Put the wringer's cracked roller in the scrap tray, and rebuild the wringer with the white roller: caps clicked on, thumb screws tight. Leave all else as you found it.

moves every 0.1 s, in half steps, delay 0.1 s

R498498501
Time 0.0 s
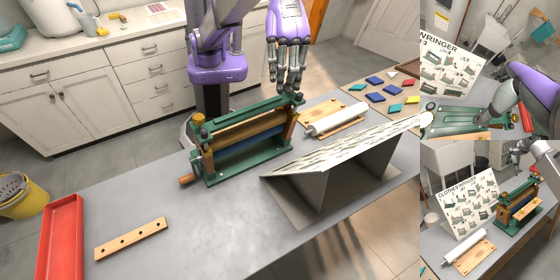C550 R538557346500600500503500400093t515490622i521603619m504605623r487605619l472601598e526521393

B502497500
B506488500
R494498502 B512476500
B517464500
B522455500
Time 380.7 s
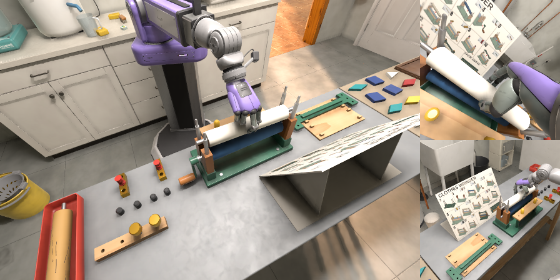C550 R521602352500600500542500409040t516519622i524574623m506574623r492529564l483531556e492552397

hold
R499494503t503540483
hold
R499496503
hold
R498496501500498500500
R498496501500496500500
hold
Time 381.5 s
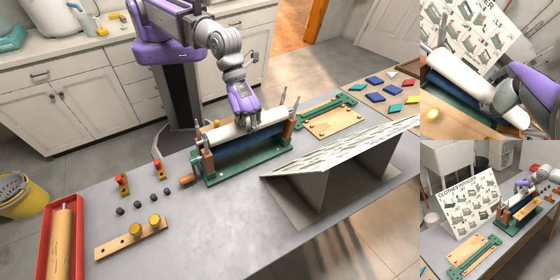C550 R521603352500600500542500409040t516519622i524574623m506574623r492529564l483531556e492553397

R499494503500498500500
R499494503
R498494501t502540483
hold
hold
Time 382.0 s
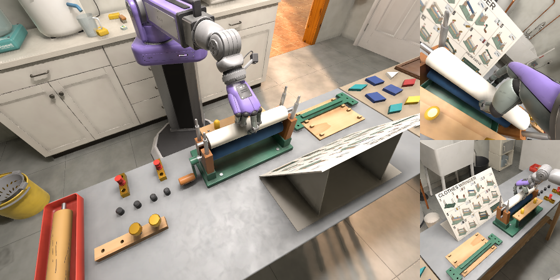C550 R521604352500600500544500410040t515519622i524574623m506574623r492529564l483531556e492553396

hold
R499496503
R499498503
R498500501
R498500501
R498502501
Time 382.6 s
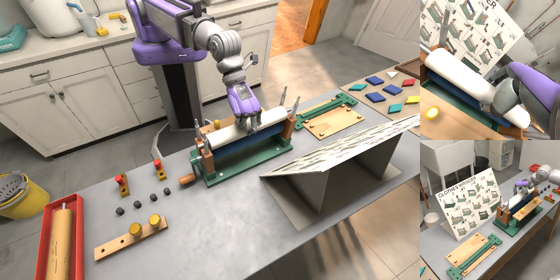C550 R521605352500600500544500410040t515519622i524574623m506574623r492529564l483531556e492554396

R498502501
R498500501
R498498501
R499496503499498498500
hold
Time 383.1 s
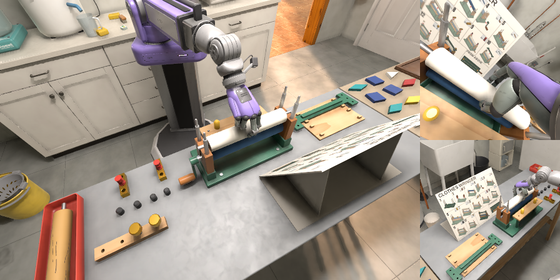C550 R521607352500600500544500410040t515519622i524574623m506574623r492529564l483531556e492556396

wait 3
R498496501
hold
R498498501
R499500503
hold
hold
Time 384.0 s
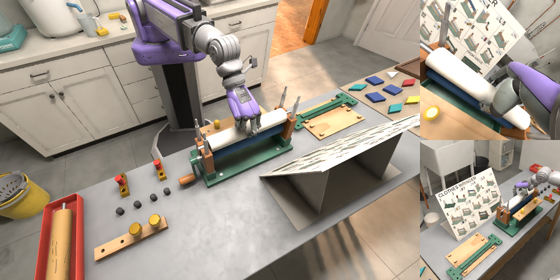C550 R522607352500600500544500410040t515519622i524574623m506574623r492529564l483531556e491556396

hold
R496502501t501522494i499490499m500487496r500500499
R496500501t501500500i500499500m500499500r500500499
Rt500499500i500501500m500501500r499500500
Rr499500500
Rt499500500i500501500m500501500r500500499
Rr500500499
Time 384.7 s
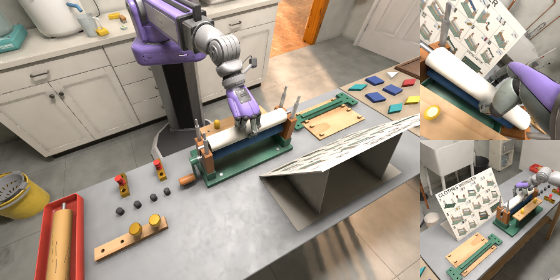C550 R521607352500600500545500411045t515516622i524576623m506576624r492529564l483531556e491556396

Rt500496500i500504500m500504500r500500501l500500501
Rt500493499i500509499m500508499r500501505l500500502
Rt500495500i500508500r500501505l499500507
Rt500499500i500503500m500502499l500501510
R496490501t500498500i500503500m500502500r499501504l500500507
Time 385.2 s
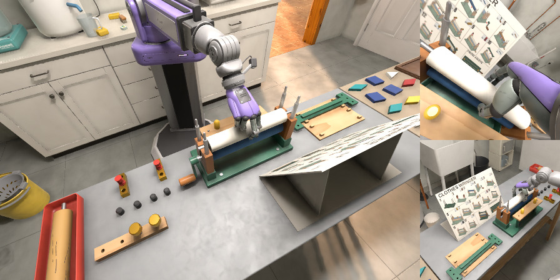C550 R521607352500600500545500411058t515510622i524585623m506583623r492529568l483531559e491556396

R496476501t500495500i500505500m500505500l500501506
R495454504t500492500i500509499m500509500r499501503
R496430506500502500500t500490500i500510498m500511500r500501503
R484412504502502499500t500490500i500510498m500511500r500501503l501501502
R470402499504502494500t500489500i500509497m500511500l501501502
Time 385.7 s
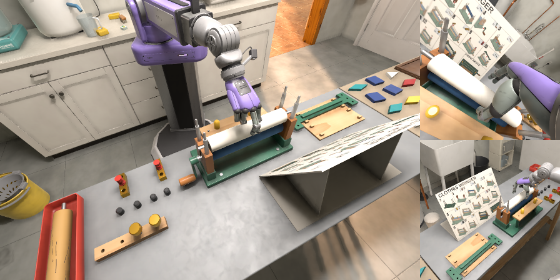C550 R521599353500600500544500410075t515503622i524594622m506593623r491531575l482532568e491549397

R448404494506502489500t500491500m500509500r500500502
R434412491509502484500l500500502
R420428488508502482500
R409446486508502482500
R398470485509500484500
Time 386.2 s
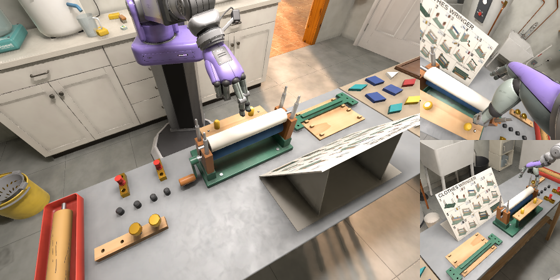C550 R508576351511599505543500410093t515490622i524603619m506605623r491531578l482532570e477532394

R389488485509500484500
R391498484509500484500
R390504482509500484500
R392506481507500485500
R393506483507502485500
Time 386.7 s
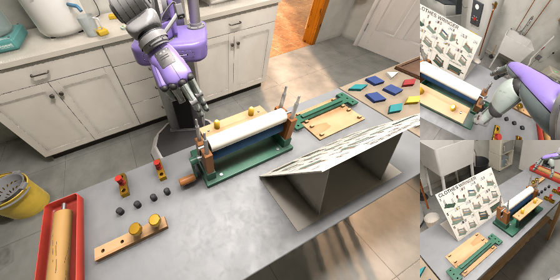C550 R482573347526596513543500410093t515490622i524603619m506605623r491531578l481532570e450531389

R393506483507502485500
R393508483508500486500
R399524481508500486500
R409546481508500486500
R432572485505500492500
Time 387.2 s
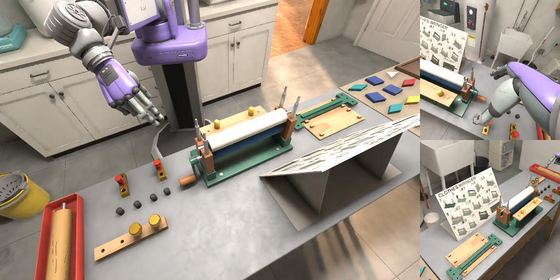C550 R456575343539590518542500409093t515490622i524603619m506605623r491531578l481532570e424536382

R459592492
R481604496500500500500
R490608497
R492604497
R490602495
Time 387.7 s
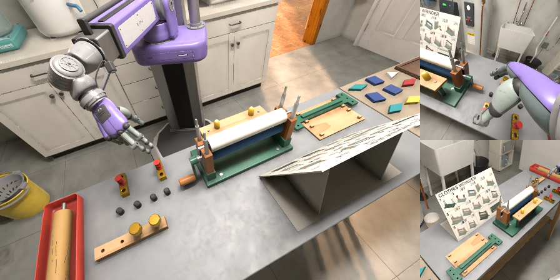C550 R445599340543588521543500410093t515490622i524603619m506605623r491531578l481532570e414556378

R490598497
R494590502
R497572503
R497556503
R498546501
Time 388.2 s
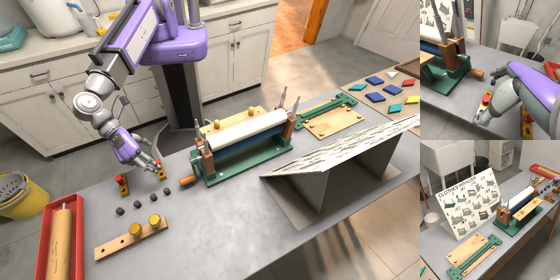C550 R444623340543588521543500410093t515490622i524603619m506605623r491531578l481532570e412576377

R499544503
R501538502
R498530501
R498518501
hold
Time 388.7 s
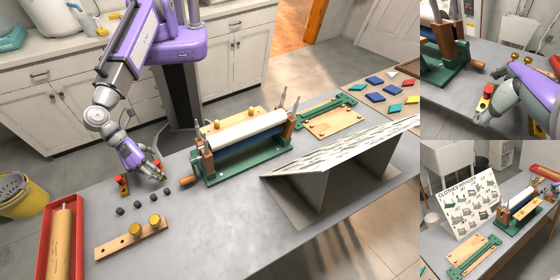C550 R444634340543588520543500410093t515490622i524603619m506605623r491531578l482532570e412585377

hold
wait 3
R500500500
hold
R500498500
R500498500
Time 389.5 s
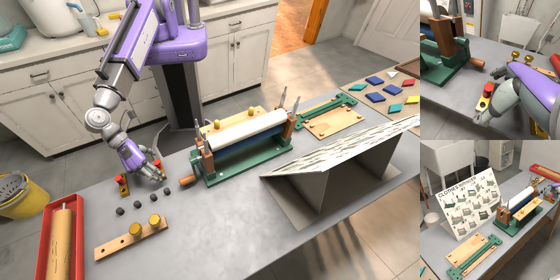C550 R444635339543588520543500410093t515490622i524603619m506605623r491531578l482532570e412586377

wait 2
R500504500
R501510497
R501518497
R500520500
R500520500
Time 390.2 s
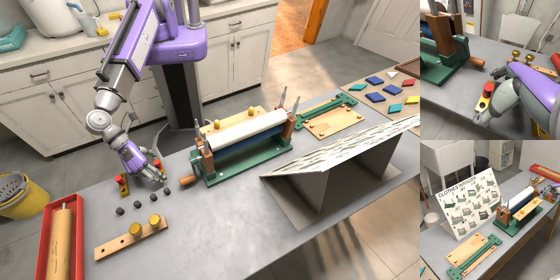C550 R444638339543588520543500409093t515490622i524603619m506605623r491531578l482532570e413588376

R497516499
R497510499
hold
hold
hold
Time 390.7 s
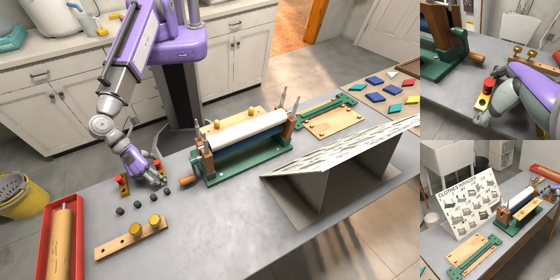C550 R444641339543588520543500410093t515490622i524603619m506605623r491531578l481532570e412591375

Rt500503500i500498501m500497500
Rt500506500i500495502m500494500
Rt500509500i500492502m500491500
Rt500510500i500490503m500490500
Rt500510500i500491502m500489500
Rt500498500i500498501m500489500
Rt500510501m500497500r500500498l501500499
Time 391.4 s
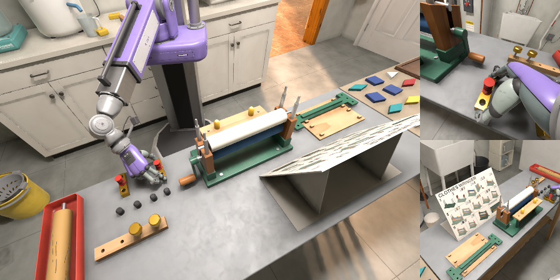C550 R444641339543588520543500409081t515498622i524595622m506594623r491531578l481532570e412591375

Rt501524500i499493501m500492500r500499496l501500497
Rt502536497i499488502m500487499r500499496l502499496
Ri499487502m500485499r500499496l502499496
Ri499485502m500483499r500499496l502500496
Rr500499496l501500496
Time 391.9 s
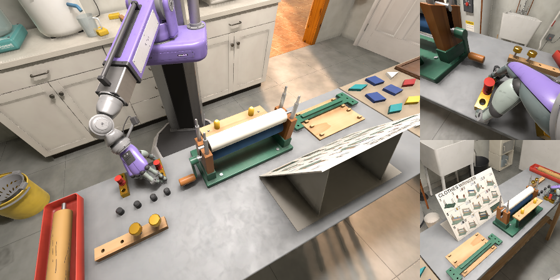C550 R444641339543588520543500410079t515500622i524595622m506594623r492530575l483531566e412591376

Rr500499496l501499496
Rr500499496l501499496
Rr500499496l501500497
Rr500499496l500500498
Rr500500496l500500498
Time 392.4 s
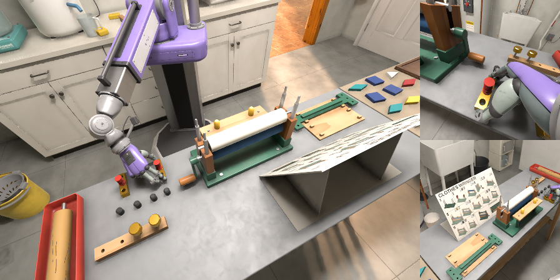C550 R444641339543588520543500410079t515500622i524595622m506593623r492528568l484530559e412591376

hold
Rr500500497l500501499
hold
Rr500500497
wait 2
R500490500
R500480500
R501466502
R501452504
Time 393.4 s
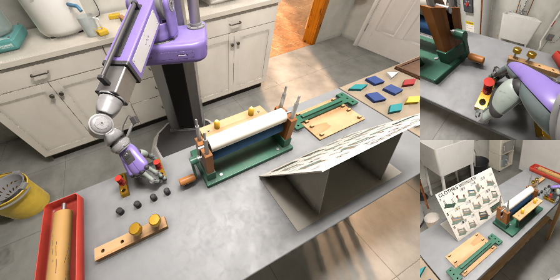C550 R444640338542588520543500409078t515500622i524595622m506594623r492528564l483531557e412589376

R501432504
R501418502
R503410501
R504408500
R506408500
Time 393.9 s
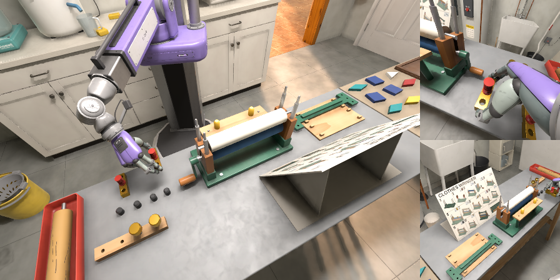C550 R445621339542588520542500409078t515500622i524595622m506594623r492528564l483531557e414571377

R507408497
R507408497
R511408496
R522410496
R535416495
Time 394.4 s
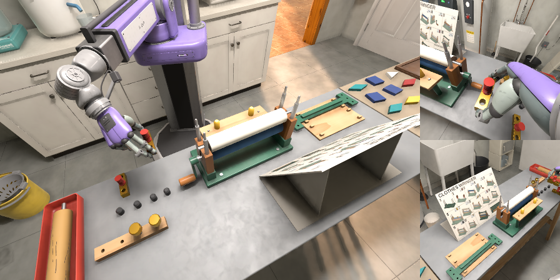C550 R447597338542588520542500409078t515500622i524595622m506594623r492528564l483531557e416553376

R550426496
R562438495
R572444498
R571448501
R571452501
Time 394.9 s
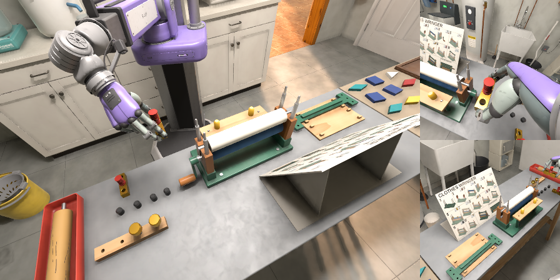C550 R461582337542588520543501410078t514500622i524595622m506594623r492528564l483531557e426542375

R571458501
R569472501
R565486501
R556502500
R548508501
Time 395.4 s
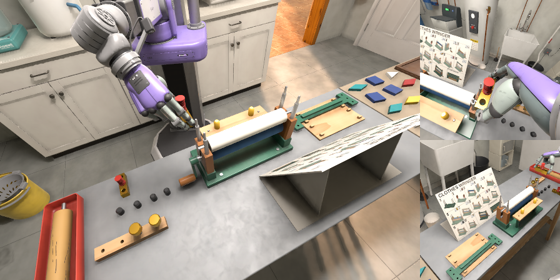C550 R481574336542588520543501410078t515501622i524595622m506594623r492528564l483531557e444536375

R529516502
R513520499
R502520499
R500516500
R498508501
